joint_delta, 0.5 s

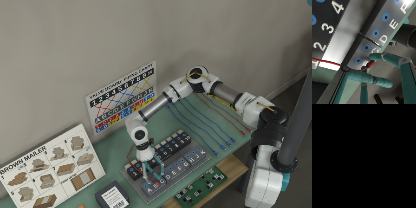R joints 87 34 -111 82 -69 72 73, 470 -66 67, -31 19 -93, -80 48 36, 49, tips 0 53 154, 17 10 200, -17 10 200. Torso joints 405. Base. Camera 153 752 1565, 23 -63 -74, -95 -32 -2

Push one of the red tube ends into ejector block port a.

R512449485468499549352501t500500500i500500500m499500500 T498 B500500500
